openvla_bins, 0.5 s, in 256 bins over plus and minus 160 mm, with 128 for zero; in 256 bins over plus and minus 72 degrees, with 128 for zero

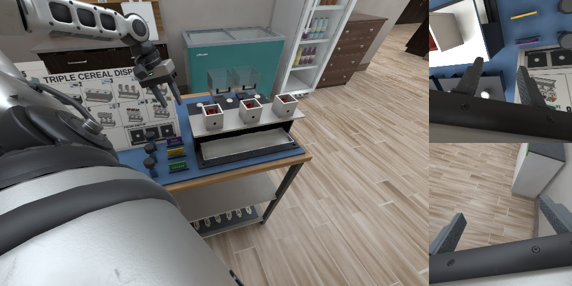R 516 83 -12, 80 16 58, 52 31 -80, 110. L -143 -136 544, 30 70 65, -94 8 35, 50. Base. Head 45 46. Camera 511, 0 -70 -72

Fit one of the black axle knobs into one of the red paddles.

128 128 128 128 128 128 255 57 164 149 176 157 142 116 128 128 128 128 128
